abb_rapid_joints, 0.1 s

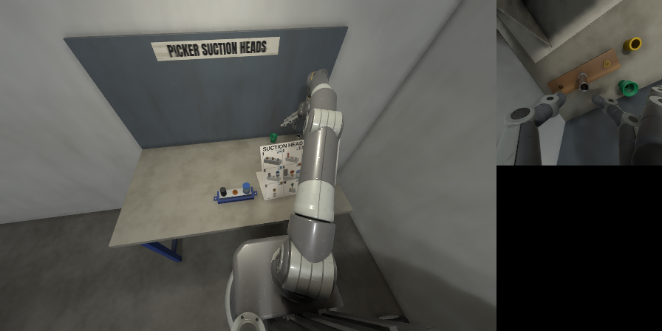R joints 21 62 -1 39 -29 97 -111, 755 -270 181, -2 1 -100, 50 87 0, 46, tips 0 -36 176, 30 123 159, 0 33 178, -30 119 162. Torso joints 776. Base. Head -7 52. Camera 15 147 818, 62 -8 -78, -12 -99 0
MoveAbsJ [21.0,61.6,-0.6,39.1,-28.9,96.9,-111.0], vmax, fine, tool0;
g_MoveTo 45.9;
Set_thumb [0.0,-36.1,175.8];
Set_index [30.3,122.8,158.8];
Set_middle [0.0,33.1,178.2];
Set_ring [-30.3,118.8,162.1];
Set_torso [775.6];
Set_base [0.0,0.0,0.0];
Set_head [-7.0,51.5];

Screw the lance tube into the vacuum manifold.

MoveAbsJ [20.9,60.1,0.1,43.0,-27.6,92.6,-109.4], vmax, fine, tool0;
g_MoveTo 46.0;
Set_thumb [0.0,-36.6,175.4];
Set_index [30.3,125.1,156.9];
Set_ring [-30.3,124.4,156.5];
